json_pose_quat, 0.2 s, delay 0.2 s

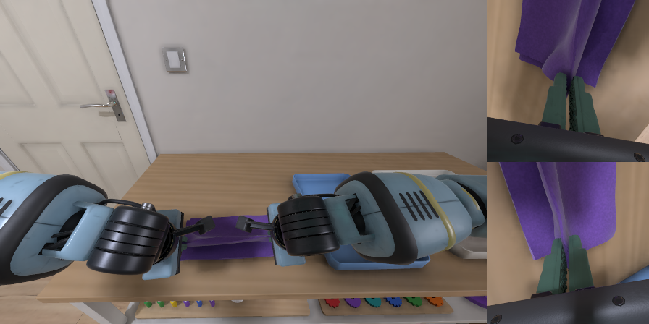R 497 -76 808, 49 7 -87, 86 9 50, 5. L 475 151 812, 50 3 -87, -86 -9 -50, 6. Base. Head 0 32. Camera 245 0 1190, 85 0 -53, 0 -100 0
{"right": {"position": [0.497, -0.076, 0.808], "rotation": [0.167, 0.645, 0.719, 0.196], "gripper": 0.005}, "left": {"position": [0.475, 0.151, 0.812], "rotation": [0.183, -0.717, 0.649, -0.180], "gripper": 0.006}, "base": [0.000, 0.000, 0.000], "head": [0.000, 0.559]}

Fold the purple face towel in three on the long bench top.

{"right": {"position": [0.494, -0.076, 0.808], "rotation": [0.168, 0.645, 0.719, 0.197], "gripper": 0.000}, "left": {"position": [0.472, 0.150, 0.811], "rotation": [0.189, -0.715, 0.649, -0.180], "gripper": 0.007}}
